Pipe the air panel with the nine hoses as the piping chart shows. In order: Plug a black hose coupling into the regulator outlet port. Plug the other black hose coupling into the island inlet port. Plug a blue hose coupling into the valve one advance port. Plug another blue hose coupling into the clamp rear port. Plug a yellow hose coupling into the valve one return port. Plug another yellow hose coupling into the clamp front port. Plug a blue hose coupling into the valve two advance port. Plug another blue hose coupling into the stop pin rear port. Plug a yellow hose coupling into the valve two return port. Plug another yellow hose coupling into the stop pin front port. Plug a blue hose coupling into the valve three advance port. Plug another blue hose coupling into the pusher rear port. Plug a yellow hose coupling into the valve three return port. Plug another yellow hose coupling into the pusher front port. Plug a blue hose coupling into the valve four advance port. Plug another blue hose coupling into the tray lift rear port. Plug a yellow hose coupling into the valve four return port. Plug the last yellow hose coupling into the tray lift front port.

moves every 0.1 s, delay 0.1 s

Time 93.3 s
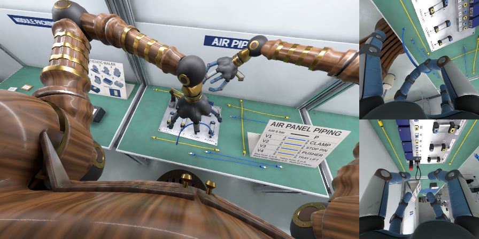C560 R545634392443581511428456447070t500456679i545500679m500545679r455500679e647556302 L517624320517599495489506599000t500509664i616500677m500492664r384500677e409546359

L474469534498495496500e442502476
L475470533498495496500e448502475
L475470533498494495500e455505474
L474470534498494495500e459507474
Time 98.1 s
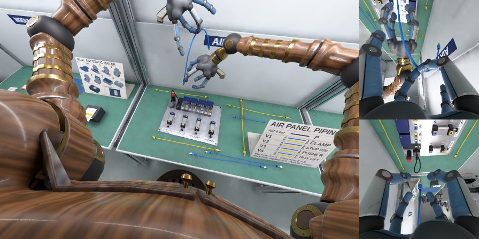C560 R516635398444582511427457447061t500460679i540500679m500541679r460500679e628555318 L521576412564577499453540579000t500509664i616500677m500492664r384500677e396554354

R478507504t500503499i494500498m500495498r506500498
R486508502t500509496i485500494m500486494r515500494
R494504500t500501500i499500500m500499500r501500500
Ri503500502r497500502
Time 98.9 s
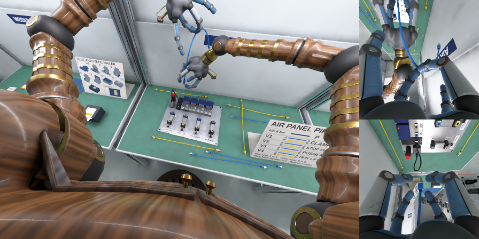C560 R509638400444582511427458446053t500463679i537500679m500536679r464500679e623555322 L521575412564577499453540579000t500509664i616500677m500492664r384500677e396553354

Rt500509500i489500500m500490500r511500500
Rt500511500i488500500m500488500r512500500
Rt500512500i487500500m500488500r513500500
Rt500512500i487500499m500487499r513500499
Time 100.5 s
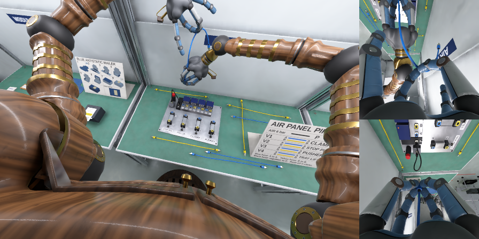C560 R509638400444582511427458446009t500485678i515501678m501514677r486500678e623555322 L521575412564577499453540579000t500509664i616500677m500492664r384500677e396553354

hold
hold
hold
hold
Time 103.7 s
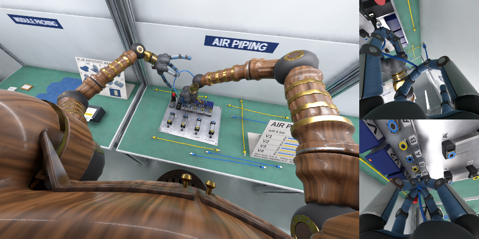C560 R509694401470594519406475478009t500485678i515500678m501514677r486500678e596567334 L499642421580560510476516596000t500509664i616500677m500492664r384500677e380612331

hold
hold
hold
R501501499501501501500t501519488i471496480m497475484r526502483
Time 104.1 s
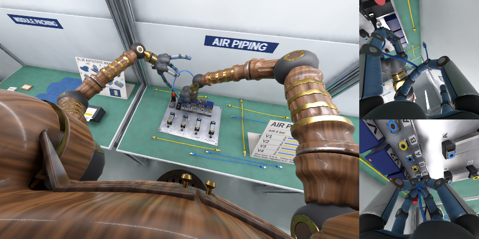C560 R509694401470594519406475478009t500485678i515500678m501514677r486500678e596567334 L499642421580560510476516596000t500509664i616500677m500492664r384500677e380612331

R501504499501501502500t501521486i468496477m497472481r529502480
R501506498t501522486i467496476m497472480
R501506499t501522486
R500505499t501522486
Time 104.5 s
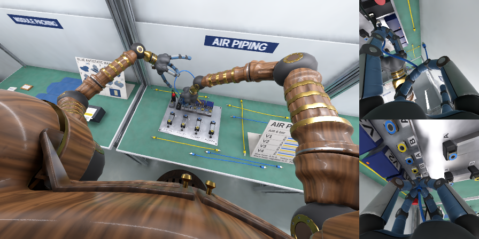C560 R509697401469593520406473479009t500486678i515500678m501514677r486500677e597569334 L499642421580560510476516596000t500509664i616500677m500492664r384500677e380612331

R500504499e502514498
hold
R501502498
Rt501521486m496473481
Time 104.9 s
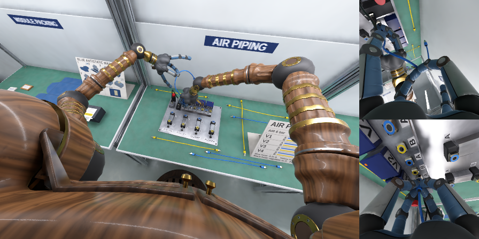C560 R509698401469593520406473479009t500486678i515500678m501514677r486500677e598572333 L499642422580560510476516596000t500509664i616500677m500492664r384500677e380612331

hold
hold
hold
hold
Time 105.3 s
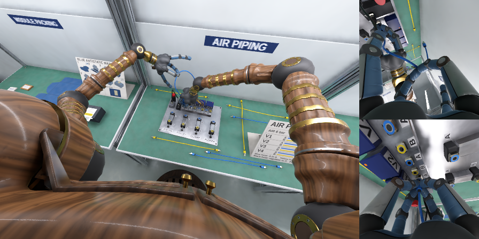C560 R509698401469593520406473479009t500486678i515500678m501514677r486500677e598572333 L499642422580560510476516596000t500509664i616500677m500492664r384500677e381612331

hold
hold
hold
R501506498
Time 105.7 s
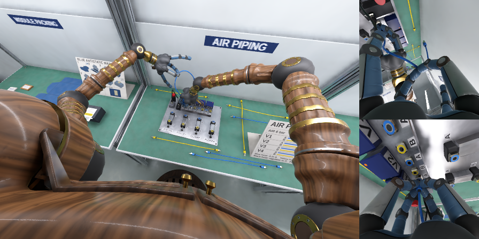C560 R509698401469593520406473479009t500486678i515500678m501514677r486500677e598572333 L499642422580560510476516596000t500509664i616500677m500492664r384500677e380612331

R501511498t501525483i463495471m496468476r533502476
R500514498t501525482i462495470m496467475r535502474
R500517498t501525482m497466475
R500516498i463499472m500465473r537500472
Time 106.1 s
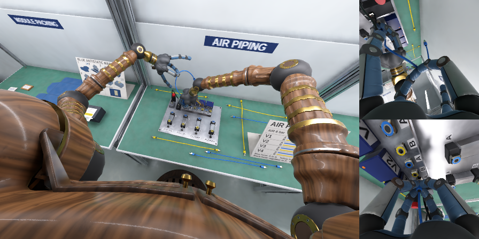C560 R509701402469593521406473479008t500487677i514501677m500514677r486500677e597575334 L499642422580560510476516596000t500509664i616500677m500492664r384500677e381612332

R500511498t500524483
R500507498
R500502498
R500501498
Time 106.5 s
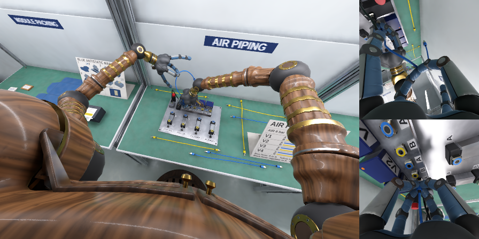C560 R509701402469593520406473478008t500487677i514502677m501514677r487500677e598575334 L499643422580560510476516596000t500509664i616500677m500492664r384500677e381612332

hold
hold
hold
hold
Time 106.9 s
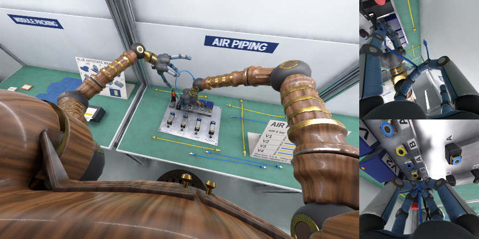C560 R509701401469593520406473479008t500487677i514502677m501514677r487500677e598575333 L499642422580560510476516596000t500509664i616500677m500492664r384500677e380612331

hold
hold
hold
hold
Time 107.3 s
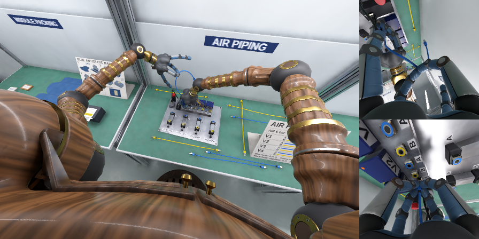C560 R509701401469593520406473479008t500487677i514502677m501514677r487500677e598575333 L499642422580560510476516596000t500509664i616500677m500492664r384500677e380612331

hold
hold
hold
hold
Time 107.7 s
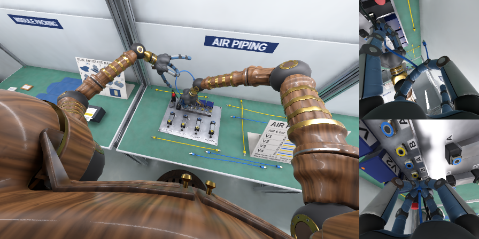C560 R509701401469593520406473479008t500487677i514502677m501514677r487500677e598575333 L499642422580560510476516596000t500509664i616500677m500492664r384500677e380612331

hold
hold
Rt500523484i465498473m499466474r534501473
Rt500511493i482499489m499482489r518500489
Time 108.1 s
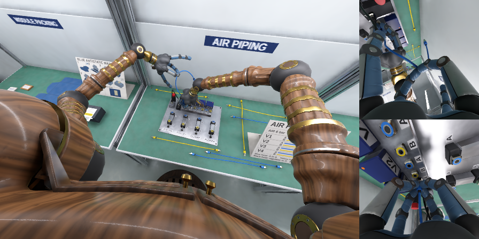C560 R509701401469593520406473479008t500487677i514502677m501514677r487500677e598575333 L499642422580560510476516596000t500509664i616500677m500492664r384500677e380612331

Rt500499500i499500500m500499500r501500500
Ri501500500m500501500r499500500
Rt500499500i501500500m500501500r499500500
Rt500499499i502500499m500501499r499500499
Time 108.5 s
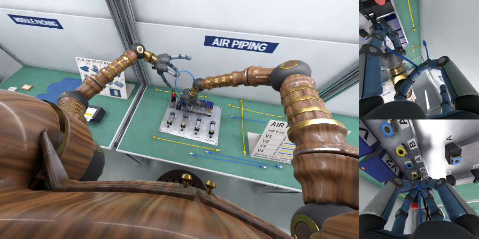C560 R509701401469593520406473479013t500485677i516502677m501517678r484499678e598575333 L499642422580560510476516596000t500509664i616500677m500492664r384500677e380612331

Rt500498499i503500500m500502499r498500499
Rt500498499
Rt500498500i504499501
Rt500500501i504499502
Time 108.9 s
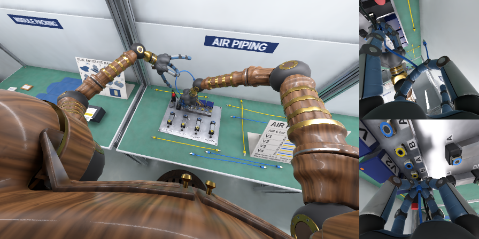C560 R509701401469593520406473479017t500482676i517502676m501518677r483499677e598575333 L499642422580560510476516596000t500509664i616500677m500492664r384500677e380612331

Rr499500500
R501495498t500499501i502499501m499502501r497500501e498498501
R502490497t500498501
R507485496t500497501r498501501
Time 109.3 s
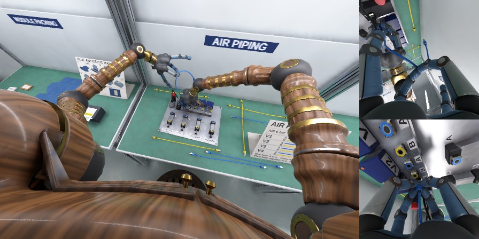C560 R509699401469593520406473479019t500481677i520501678m500520678r480499678e598572333 L499642421580560510476516596000t500509664i616500677m500492664r384500677e380612331

R513481496m500502501r498501501
R516482497t500498501i501499501
R515488498e511495496
R511493499m499498499
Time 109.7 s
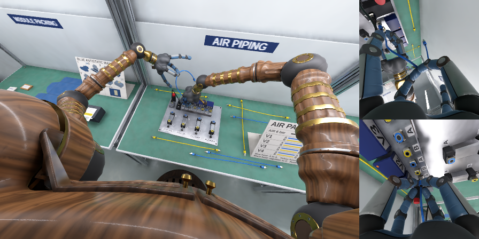C560 R515692400469593520406473479026t500479679i521500679m501524680r479500679e604567332 L499642421580560510476516596000t500509664i616500677m500492664r384500677e380612331

Rt500499500m498497499
Rm498496499
R500499499m498497499
Rm498497498
Ri501500499r499500500
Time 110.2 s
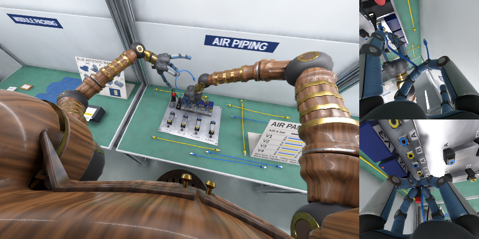C560 R516692400469593520406473478025t500478679i522500679m501522679r479500679e605566331 L499642422580560510476516596000t500509664i616500677m500492664r384500677e380611331

R507498501t500494500i506500500m498505499r493500500
R517496504501498499500t500488500i512500500m499513500r488500500
R530494509501495498500t500484500i516500500m500518500r484500500e514506494
R542493513501494497500i512500500m501513501e519505491
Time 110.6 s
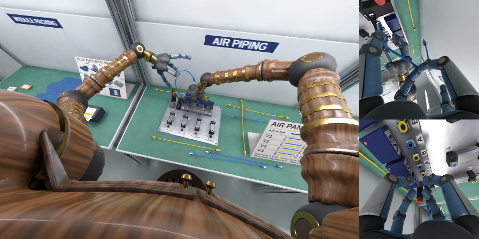C560 R523691403470593520406475475045t500467679i532500679m499531678r469500678e609567329 L499642421580560510476516596000t500509664i616500677m500492664r384500677e381612331

R547491514501493497500e520505490
R546490514502492496500
R538483515502492496500 L501498498500501500500
R528475514502491495500 L502499497501503499500
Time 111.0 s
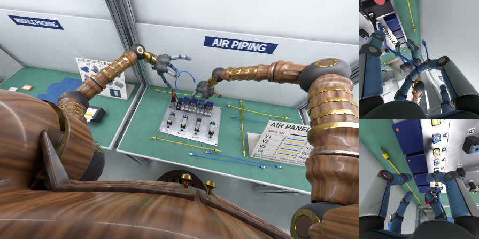C560 R542687410473594519409481463058t500461679i538500679m500538679r462500679e617568325 L499643421580560509477516596000t500509664i616500677m500492664r384500677e380612331

R517462515502490494500e500486501 L503497496502505499500
R508454515502489494500e493480504 L504496495503507499500
R503451514502488494500e489476505 L505495495504508499500
R503450514503488494500 L505495495504509499500
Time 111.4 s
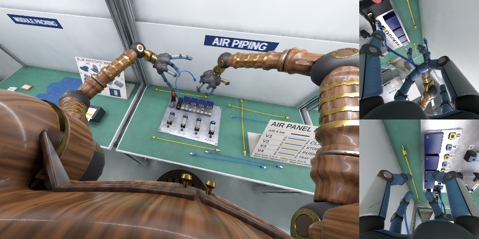C560 R547667417478596518415490448058t500461679i539500679m500538679r461500679e617557325 L501640420581558504486512598000t500509664i616500677m500492664r384500677e382612333

R503456512502490494500 L506496495503509499500
R502468509501492496500 L507497494503508499500
R501480505501495498500e492495504 L505497496503507500500
R501492501 L504497496502506500500
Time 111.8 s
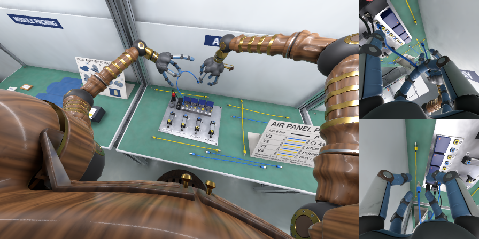C560 R548653422482597518422497437058t500461679i539500679m500538679r461500679e615550325 L503640418582557497499508600000t500509664i616500677m500492664r384500677e385612335

hold
L501499498501501500500
hold
hold
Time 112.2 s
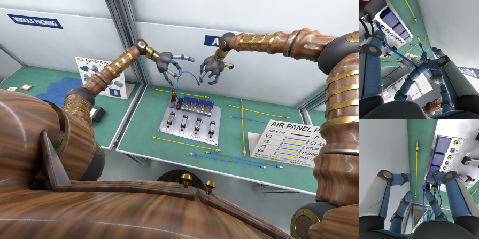C560 R548653422482597518422497437058t500461679i539500679m500538679r461500679e615550326 L503639418582557495502506600000t500509664i616500677m500492664r384500677e386612336

hold
hold
hold
hold
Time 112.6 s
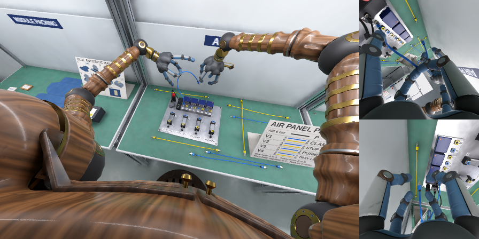C560 R548653422482597518422497437058t500461679i539500679m500538679r461500679e615550326 L503639418582557495502506600000t500509664i616500677m500492664r384500677e386612336

hold
hold
hold
R489505501500500499500
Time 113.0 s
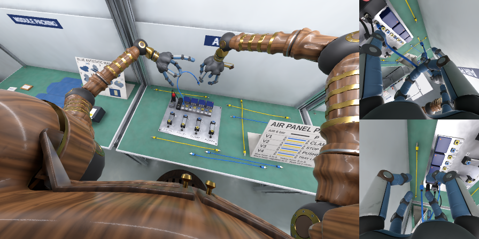C560 R548653422482597518422497437058t500461679i539500679m500538679r461500679e615550326 L503639418582557495502506600000t500509664i616500677m500492664r384500677e386612336

R478512502t500504499i493500498m500494498r506500498
R474515502501500498500t500502500i498500500m500499500r501500500e475511513
R478515503t500504499i494500498m500494498r506500498e476511512
R484513502t500509497i487500495m500486495r513500495e482514509
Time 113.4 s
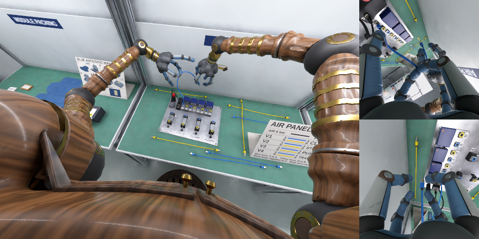C560 R538659423484597518422499437052t500464678i535500678m500535678r464500678e606554330 L503640418582557495502506600000t500509664i616500677m500492664r384500677e386612336

R492513501t500501500i498500500m500498500r501500500e487516507
R497507500t500497502i506500503m500506503r495500503e491511505
R500502499i509500504m500509504
Rt500497501
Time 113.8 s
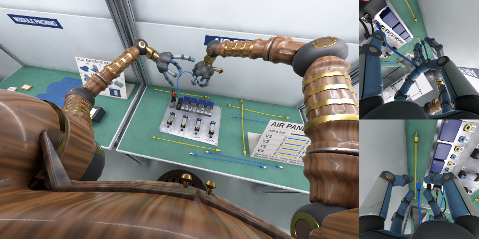C560 R535663424484597518422499437051t500464679i535500679m500535679r465500679e603556331 L503639418582557495502506600000t500509664i616500677m500492664r384500677e386612336

Ri502500500m500502500
Rr499500500
hold
Rt500502500i498500500m500498500r502500500
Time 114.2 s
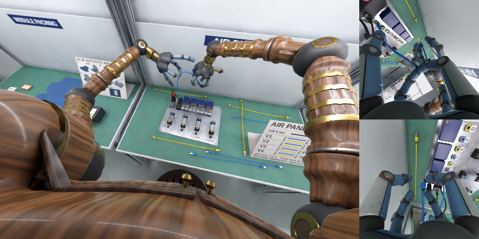C560 R535663424484597519422499437054t500463679i536500679m500537679r463500679e604556331 L503640418582557495502506600000t500509664i616500677m500492664r384500677e386612336

Rt500507500i493500500m500493500r508500500
Rt500512500i488500500m500488500r512500500
Rt500512500i488500500m500488500r513500500
Rt500512500i488500500m500488500r513500500
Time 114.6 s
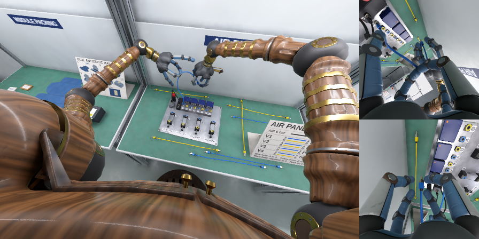C560 R535663424484597519422499437033t500474679i527500679m500527679r474500679e604556331 L503640418582557495502506600000t500509664i616500677m500492664r384500677e386612336

Rt500512500i487500500m500487500r513500500
Rt500502499i496500498m500496498r505500498
Rt500508496i488500494m500488494r513500493
Rt500513492i480500488m500481488r520500487
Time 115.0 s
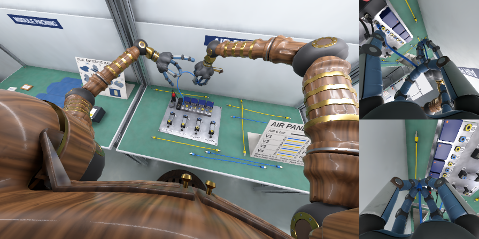C560 R535663424484597519422499437015t500483678i518500678m500517678r484500678e604556331 L503640418582557495502506600000t500509664i616500677m500492664r384500677e386612336

Rt500518490i474500484m500475485r526500484
Rm500477486r524500485
Rt500515491
hold
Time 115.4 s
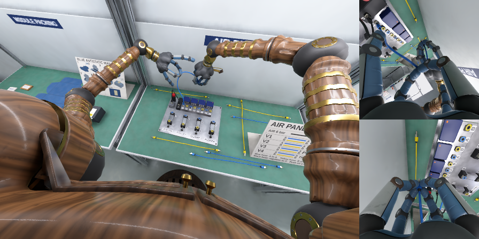C560 R535663424484597519422499437009t500486677i516500678m501514676r486500677e604556331 L503640418582557495502506600000t500509664i616500677m500492664r384500677e386612336

hold
Rm499479487 Lt500483484i501500499m500527474r499500499
Lt500492490i512500494m500515484r488500494
Lt500504497i517500491m500498495r476500486
Lt500511499i521500487m500489499r478500486
Lt500511501i516500489m500487500r484500489
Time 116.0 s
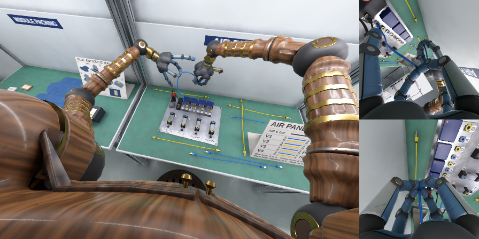C560 R535663424484597519422499437009t500486677i516500678m500514676r486500677e604556331 L503640418582557495502506600001t500511661i629500671m500491661r368500668e386612336

Li513500490r489500491
Lt500502500i509500493m500496501
hold
Lt500499500r497500497
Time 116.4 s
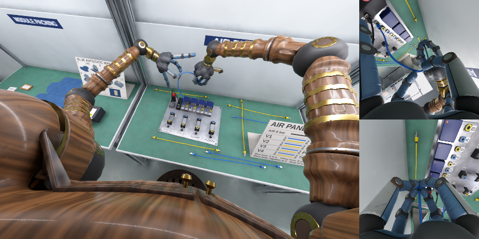C560 R535663424484597519422499437009t500486677i516500678m500514676r486500677e604556331 L503639418582557495502506600021t500520662i644500659m500479663r356500660e386612336

Li502500498
R501499496500501500500 L500498498
R501500492499503501500 L497496499
R501502487499506502500 L493493499i503500497
R502504480499508503500 L489489499
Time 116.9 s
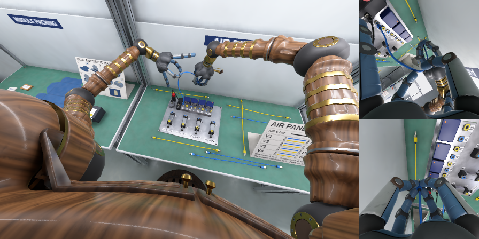C561 R535664422484597518420498440009t500486677i516500678m500514676r486500677e605556330 L502639418582557495502506600020t500520663i644500660m500480663r357500660e385612335

R503505473498510503500e513495494 L484485500e494491501
R504508465498512504500e516491492 L480480500e491487501
R504509459498514505500e519490490 L477478500499499501500e490486500
R504510455497514505500e519491489 L477482500498497503500e491487499
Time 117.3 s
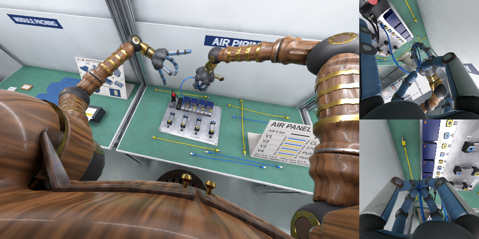C560 R537667410482596519411492455009t500485677i516500678m500514676r486500677e613550326 L494632418582557495502506600020t500520663i644500660m500480663r357500660e380607334

R504510453497513505500e517491490 L479490500497495504500e491487499
R505512452497512505500e515491490 L482499500495493506500
R505513452497512504500e515495490 L484506500494492508500
R504517454497512504500e522514489 L486515500493490510500
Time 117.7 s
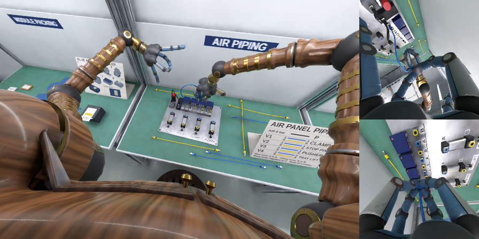C560 R538672390479596520405484474009t500485677i516500678m500514676r486500677e621544321 L485629419578563499492512599020t500520663i644500660m500480663r356500660e375601332

R503520459498512504500e522523490 L488522500492489511500
R503523465498510504500e516522493 L490523500492489511500
R503524472498508503500e510521496 L490523500492488511500
R502525481499506502500e505523499 L489522500493488511500
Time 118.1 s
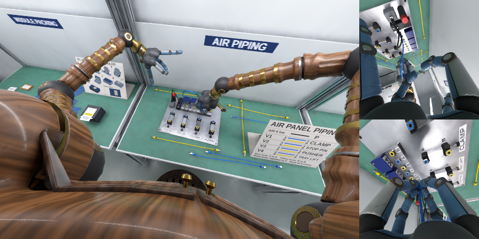C560 R540682373477595521403478491009t500485677i516500678m500514676r486500677e629552318 L478640420567575502473522594020t500520663i644500660m500480663r356500660e372596332

R500524487499504502500 L488523500493489511500
R501518493499503501500 L488523500492489511500
R501513496 L489523500492488511500
R501508498 L490523500492488511500
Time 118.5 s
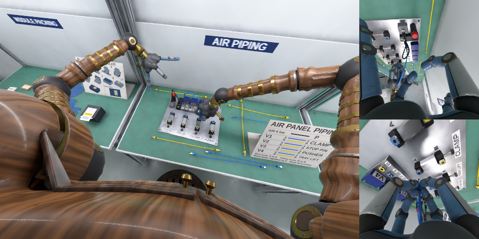C560 R540691369476595521403477497009t500485677i516500678m500514676r486500677e630560317 L473651420553584503453527584020t500520663i644500660m500480663r356500660e373592334

R501505498 L489522500493489511500e510488513
L489523500493489512500e511488513
L489523500492488512500e514492514
L490523500492488511500e516494515
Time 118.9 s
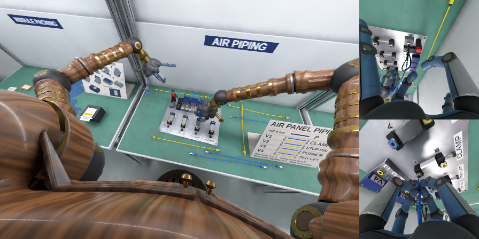C560 R540693369476595521403477497009t500485677i516500678m500514676r486500677e630561318 L467662421538592500434527570020t500520663i644500660m500480663r356500660e376588339

L490523501492489511500
L489523501493489511500
L489523501493488511500
L489523501492488511500
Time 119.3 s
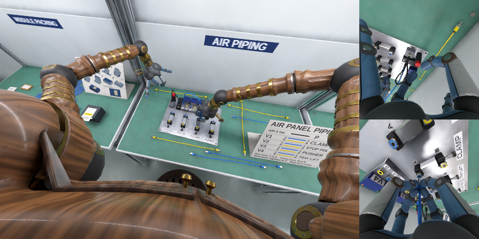C560 R540693369477595521403477497009t500485677i516500678m500514676r486500677e630561317 L461673421524597494419523553020t500520663i644500660m500480663r356500660e382587344

L489523500492489512500e526500517
L489523500493489512500e527501517
L489523501493489511500e529505516
L489524501492489511500e532508515
